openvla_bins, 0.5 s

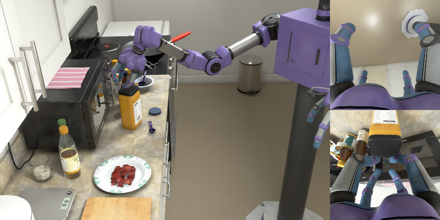R -200 -144 1789, -42 67 61, -85 -5 -53, 43, tips 0 -32 179, 31 0 180, 0 31 180, -30 0 180. L 594 76 1285, 4 86 51, -56 -40 72, 195, tips 0 110 179, 110 0 179, 0 -110 179, -110 0 179. Camera 1036, -4 -86 -51

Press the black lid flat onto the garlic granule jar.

137 137 129 125 132 121 11 128 139 128 119 128 128 128 119 128 137 128 128 128 128 128 128 128 128 255 128 128 128 128 128 128 128 128 128 128 128 128
